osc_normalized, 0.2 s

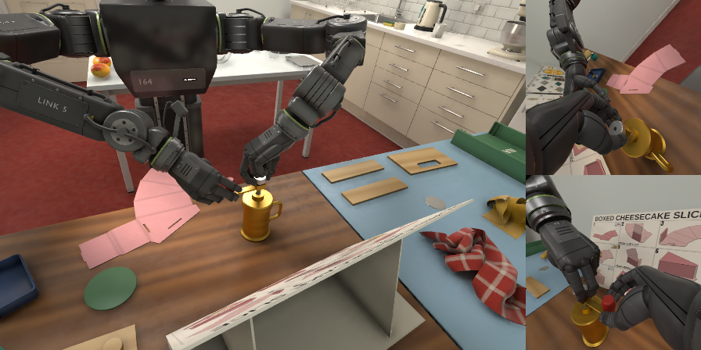R 525 65 957, -23 67 -71, 95 32 0, 24, tips 13 21 105, 20 58 106, 5 57 105, -8 34 56, -18 33 50. L 514 131 959, 1 3 -100, 7 100 3, 17, tips 14 -24 104, 21 -54 105, 4 -54 105, -8 -34 48, -18 -34 44. Base. Camera 957 -46 1316, -74 31 -59, 34 94 7

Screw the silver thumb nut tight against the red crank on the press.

[0.003, -0.002, -0.001, 0.000, 0.000, 0.000, 0.40, 0.000, 0.000, 0.000, 0.000, 0.000, 0.000, 0.000, 0.000, 0.000, 0.000, 0.000, 0.000, 0.000, 0.000, 0.000, 0.000, 0.000, 0.000, -0.008, 0.006, -0.147, 0.94, -0.007, -0.001, 0.001, 0.000, 0.000, 0.000, 0.000, 0.000, 0.000, 0.000, 0.000, 0.000, -0.002, -0.006, -0.006, 0.000, 0.000, 0.000]
